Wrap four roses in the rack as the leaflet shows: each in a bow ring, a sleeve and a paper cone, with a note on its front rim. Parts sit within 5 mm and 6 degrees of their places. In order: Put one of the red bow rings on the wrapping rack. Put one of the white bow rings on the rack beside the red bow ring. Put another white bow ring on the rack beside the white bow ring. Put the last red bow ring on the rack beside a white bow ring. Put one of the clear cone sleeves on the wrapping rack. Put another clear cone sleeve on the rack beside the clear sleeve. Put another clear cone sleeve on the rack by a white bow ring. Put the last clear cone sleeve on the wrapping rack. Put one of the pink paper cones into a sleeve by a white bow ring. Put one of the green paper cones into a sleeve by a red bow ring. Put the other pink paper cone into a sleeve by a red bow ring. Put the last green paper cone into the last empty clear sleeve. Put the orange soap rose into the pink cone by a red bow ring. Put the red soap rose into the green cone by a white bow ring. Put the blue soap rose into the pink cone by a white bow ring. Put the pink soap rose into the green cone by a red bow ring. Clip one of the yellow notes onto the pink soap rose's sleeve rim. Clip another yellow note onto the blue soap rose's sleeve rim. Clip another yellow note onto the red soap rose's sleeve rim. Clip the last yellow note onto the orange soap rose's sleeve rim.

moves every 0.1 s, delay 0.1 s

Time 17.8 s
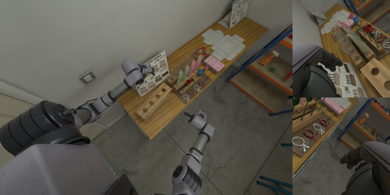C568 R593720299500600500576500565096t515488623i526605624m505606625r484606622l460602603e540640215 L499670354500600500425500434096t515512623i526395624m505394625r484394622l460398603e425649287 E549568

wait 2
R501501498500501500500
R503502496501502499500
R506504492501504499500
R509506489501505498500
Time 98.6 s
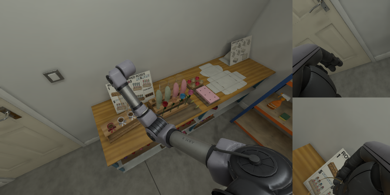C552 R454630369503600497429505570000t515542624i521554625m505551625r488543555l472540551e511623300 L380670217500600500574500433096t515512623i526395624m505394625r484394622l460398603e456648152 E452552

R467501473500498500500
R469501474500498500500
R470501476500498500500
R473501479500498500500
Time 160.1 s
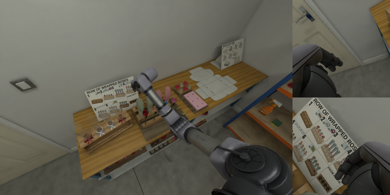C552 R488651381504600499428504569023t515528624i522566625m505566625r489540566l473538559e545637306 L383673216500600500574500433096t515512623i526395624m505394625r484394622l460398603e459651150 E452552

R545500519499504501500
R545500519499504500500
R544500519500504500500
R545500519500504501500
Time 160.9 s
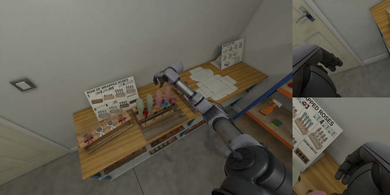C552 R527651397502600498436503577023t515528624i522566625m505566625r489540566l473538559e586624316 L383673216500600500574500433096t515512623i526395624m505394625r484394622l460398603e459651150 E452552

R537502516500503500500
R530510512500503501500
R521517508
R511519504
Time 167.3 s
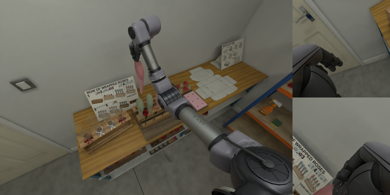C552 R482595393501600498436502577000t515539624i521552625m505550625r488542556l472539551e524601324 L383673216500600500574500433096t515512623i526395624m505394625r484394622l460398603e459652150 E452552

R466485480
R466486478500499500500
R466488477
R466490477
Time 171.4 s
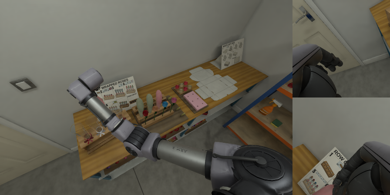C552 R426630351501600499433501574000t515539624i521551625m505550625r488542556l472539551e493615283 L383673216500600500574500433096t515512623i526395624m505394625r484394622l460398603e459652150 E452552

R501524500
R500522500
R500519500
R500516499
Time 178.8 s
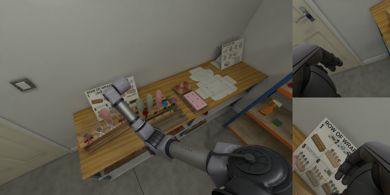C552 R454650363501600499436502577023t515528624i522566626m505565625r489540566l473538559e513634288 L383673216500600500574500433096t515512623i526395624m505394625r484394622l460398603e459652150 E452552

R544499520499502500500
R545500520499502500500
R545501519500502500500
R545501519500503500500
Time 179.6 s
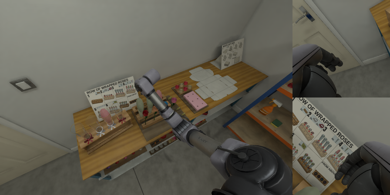C552 R493650380501600499441501581023t515528624i522566626m505565625r489540566l473538559e549639304 L383673216500600500574500433096t515512623i526395624m505394625r484394622l460398603e459651150 E452552

R531509513
R520515508500501500500
R510519504
R504518502
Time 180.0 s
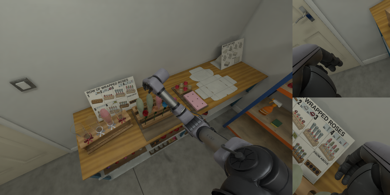C552 R504654385501600498443502582023t515528624i522566626m505565625r489540566l473538559e565637308 L383673216500600500574500433096t515512623i526395624m505394625r484394622l460398603e459651150 E452552

R501517501
R500514500
R500513500
R500512500
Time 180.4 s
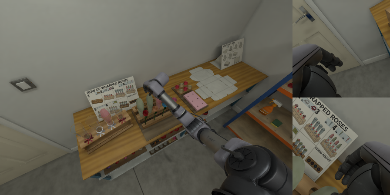C552 R505661385501600499443502582023t515528624i522566626m505565625r489540566l473538559e566639306 L383673216500600500574500433096t515512623i526395624m505394625r484394622l460398603e459652150 E452552

R500509500
hold
R500501500
hold
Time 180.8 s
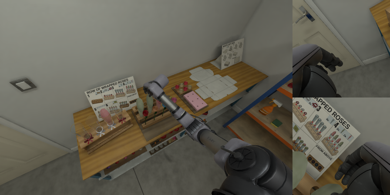C552 R505664385501600499443502582023t515528624i522566626m505565625r489540566l473538559e566640305 L383673216500600500574500433096t515512623i526395624m505394625r484394622l460398603e459652150 E452552

hold
Rt500503500i500496500m500497501
Rt500505500i499494500m500496501
Ri499494500m500495500
Rt500504500i499494500m500494500
Rt500504500i499494500m500494500
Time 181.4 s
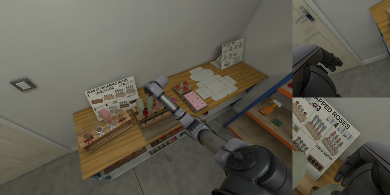C552 R505664385501600499443502582014t515532624i522560626m505561626r489540566l473538559e566640305 L383673216500600500574500433096t515512623i526395624m505394625r484394622l460398603e459652150 E452552

Rt500504500i499493500m500494500
Rt500504500i499494499m500494499
Rt500504500m500495499
Rt500505500m500497500
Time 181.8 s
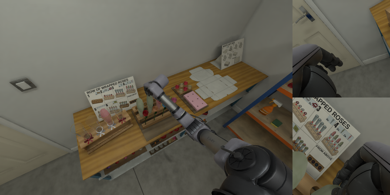C552 R505664385501600499443502582001t515537624i521553626m505553625r489540566l473538559e566640305 L383673216500600500574500433096t515512623i526395624m505394625r484394622l460398603e459652150 E452552

Rt500502499m500499500
Rt500506498i500496499m500498499r500500498l500500499
Rt501509496i499494498m500496497r500500497l500500497
Rr500500497
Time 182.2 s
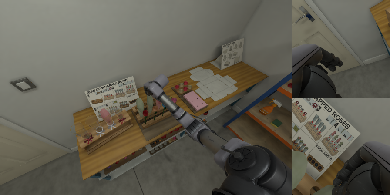C552 R505664385501600499443502582000t515538624i521551625m505551625r489540565l473538558e566640305 L383673216500600500574500433096t515512623i526395624m505394625r484394622l460398603e459652150 E452552

Rt501509497i499494498m500496498r500500497l500500498
Rr500500497l500500498
Rr500500497l500500498
Rr500500497l500500498
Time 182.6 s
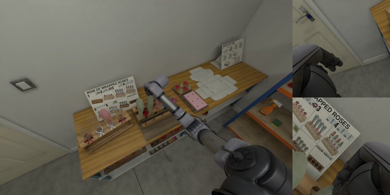C552 R505664385501600499443502582000t515539624i521551625m505551625r489540561l473538556e566640305 L383673216500600500574500433096t515512623i526395624m505394625r484394622l460398603e459652150 E452552

hold
Rt501510497r500501497l500501498
R500498500
R500494500
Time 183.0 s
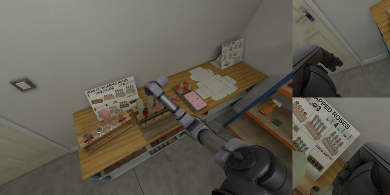C552 R505664385501600499443502582000t515539624i521551625m505551625r488541557l473538553e566640305 L383673216500600500574500433096t515512623i526395624m505394625r484394622l460398603e459652150 E452552

R500490500r500501499l500501499
R499487500
R499485500
R500483500
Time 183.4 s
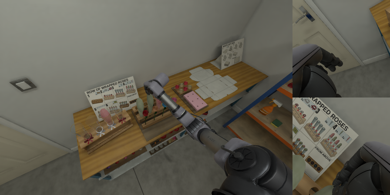C552 R505660385501600499443501582000t515539624i521551625m505551625r488542556l472539552e566639306 L383673216500600500574500433096t515512623i526395624m505394625r484394622l460398603e459652150 E452552

R501479500
R500474500
R500471501
R500469501
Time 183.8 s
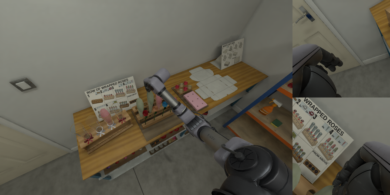C552 R505650385501600499443501582000t515539624i521551625m505551625r488542556l472539552e566635310 L383673216500600500574500433096t515512623i526395624m505394625r484394622l460398603e459652150 E452552

R498467502
R495467503
R489469507
R483470511
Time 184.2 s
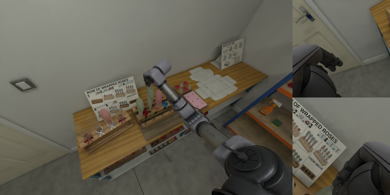C552 R504638386501600499443501582000t515539624i521551625m505551625r488542556l472539552e563632314 L383673216500600500574500433096t515512623i526395624m505394625r484394622l460398603e459652150 E452552

R478472515
R477475516500499499500
R476475515
R475473512500499500500
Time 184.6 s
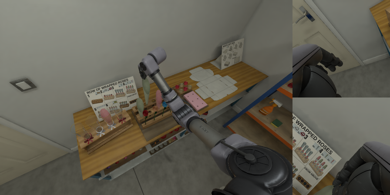C552 R496626392501600498442502582000t515539624i521551625m505551625r488542556l472539552e546624319 L383673216500600500574500433096t515512623i526395624m505394625r484394622l460398603e459652150 E452552

R473470508
R474469502
R475468495501499500500
R475467488
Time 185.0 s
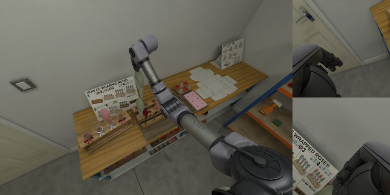C552 R485613395501600498441502581000t515539624i521551625m505551625r488542556l472539552e530613321 L383673216500600500574500433096t515512623i526395624m505394625r484394622l460398603e459652150 E452552

R476467485500499500500
R476467484
R476468484500499499500
R475472482
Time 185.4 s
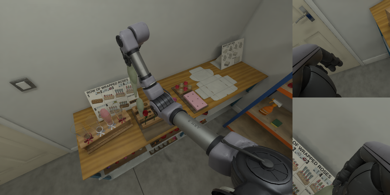C552 R474599389501600498440502580000t515539624i521551625m505551625r488542556l472539552e518604319 L383673216500600500574500433096t515512623i526395624m505394625r484394622l460398603e459652150 E452552

R473475480500499500500
R472480478
R471485475500499500500
R470491473
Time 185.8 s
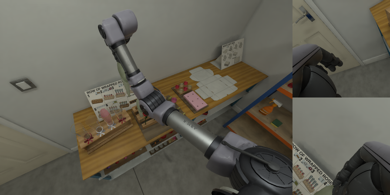C552 R461587379501600498439502579000t515539624i521551625m505551625r488542556l472539552e504595313 L383673216500600500574500433096t515512623i526395624m505394625r484394622l460398603e459652150 E452552

R470496473500499500500
R471499473t502509497i499493497r500501500l500501499
R475506477500499500500
R482516483
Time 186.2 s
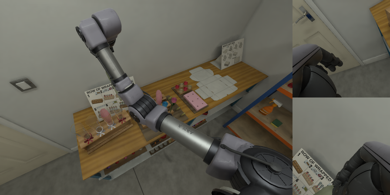C552 R450585369501600499438502579000t515539624i521550625m505551625r488542556l472540551e497594306 L383673216500600500574500433096t515512623i526395624m505394625r484394622l460398603e459652150 E452552

R489523490
R495525495
R499525499
R500526500
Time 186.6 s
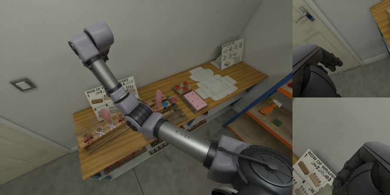C552 R444595364501600499438502578000t516539624i521550625m505551625r488543556l472540551e496602300 L383673216500600500574500433096t515512623i526395624m505394625r484394622l460398603e459652150 E452552

R500524500
R500520500
R500516500
R499512501
